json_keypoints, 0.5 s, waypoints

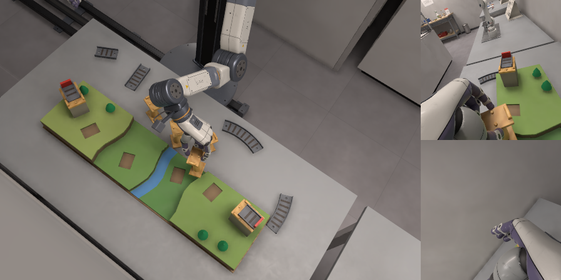R 483 -14 1172, 37 93 -4, 90 -37 -21, 96, tips 15 -12 123, 21 106 124, 4 106 125, -13 107 122, -28 104 102. L 553 508 962, 24 21 -95, 44 -89 -8, 20, tips 15 -22 124, 16 -70 125, 6 -44 63, -10 -42 56, -22 -41 51. Base. Camera 889 782 2033, -34 -24 -91, -70 71 8
{"right": {"points": [438.4, -125.8, 1176.7, 430.2, 7.0, 1184.9, 535.2, -35.7, 1160.0], "thumb": [14.9, -12.0, 123.1], "index": [21.1, 105.6, 124.2], "middle": [3.9, 106.3, 125.3], "ring": [-12.5, 106.7, 121.6], "little": [-28.1, 104.4, 102.2]}, "left": {"points": [523.6, 483.0, 1075.6, 561.7, 489.5, 960.2, 543.8, 525.7, 963.4], "thumb": [14.9, -21.8, 124.3], "index": [15.8, -70.0, 125.3], "middle": [6.4, -44.5, 63.0], "ring": [-10.3, -42.4, 56.4], "little": [-21.7, -41.4, 51.1]}, "base": [0.0, 0.0, 0.000]}

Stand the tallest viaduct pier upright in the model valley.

{"right": {"points": [438.0, -126.5, 1176.8, 429.7, 6.3, 1185.0, 534.7, -36.3, 1160.1]}, "left": {"points": [562.5, 450.0, 1033.7, 597.8, 458.8, 918.6, 584.2, 481.4, 919.2], "thumb": [15.8, -31.7, 122.3], "index": [16.9, -60.0, 123.3], "ring": [-10.1, -42.3, 56.5], "little": [-21.1, -40.9, 51.6]}, "base": [-0.1, 0.4, 0.000]}
